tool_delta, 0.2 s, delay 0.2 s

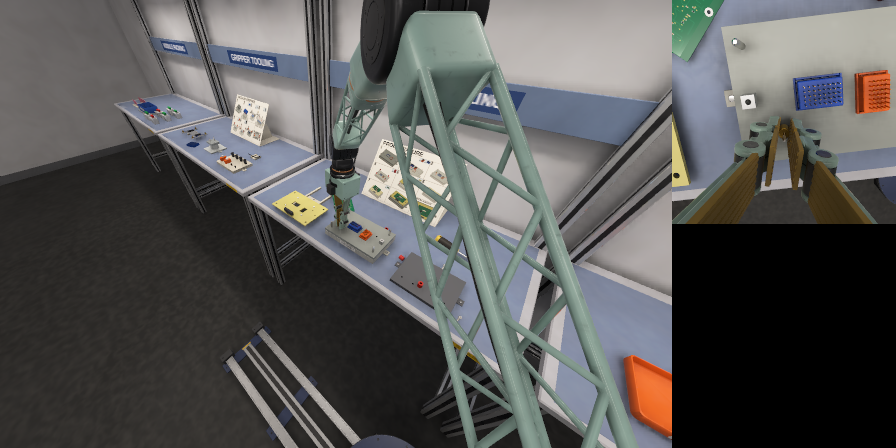R 23 657 715, 0 100 -3, 56 -2 -83, 11. Camera 1590, 0 68 73, 100 0 0

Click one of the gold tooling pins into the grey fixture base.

R500501513499500500489
